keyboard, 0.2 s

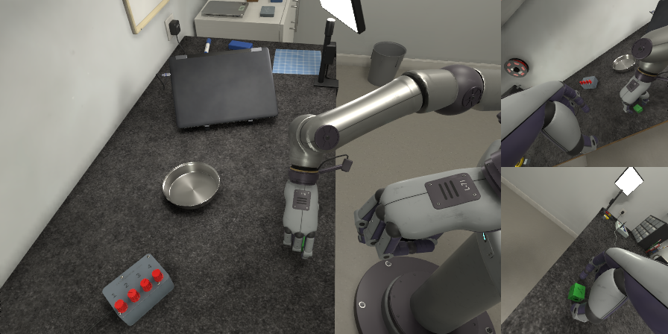R 103 636 348, 0 100 -3, -18 -3 -98, 26, tips 16 18 137, 25 84 138, 6 36 98, -11 31 89. L 179 375 202, 0 100 0, 100 0 -6, 24, tips 17 -19 137, 25 -83 138, 6 -36 99, -11 -30 88. Camera 667, -2 74 67, 100 2 0

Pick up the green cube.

R> f9 L> x1
